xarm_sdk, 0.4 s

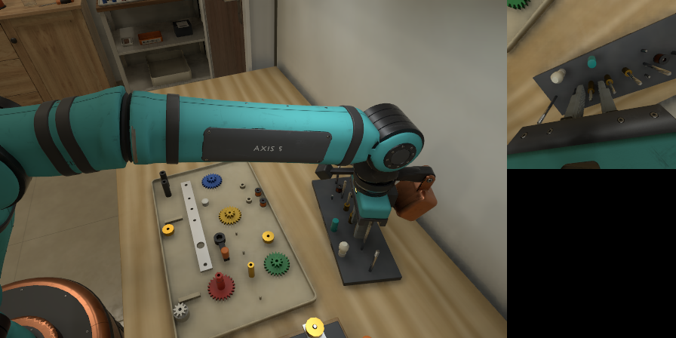R 932 -9 844, 0 0 -100, 25 97 0, 25. Camera 673 -363 1381, 10 72 -69, 98 -18 -4
arm.set_servo_cartesian([931.7, -9.3, 844.5, 179.8, -0.2, 165.3])
arm.set_gripper_position(195)

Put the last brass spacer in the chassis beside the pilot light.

arm.set_servo_cartesian([931.6, -9.6, 848.3, 179.8, -0.2, 165.3])
arm.set_gripper_position(141)
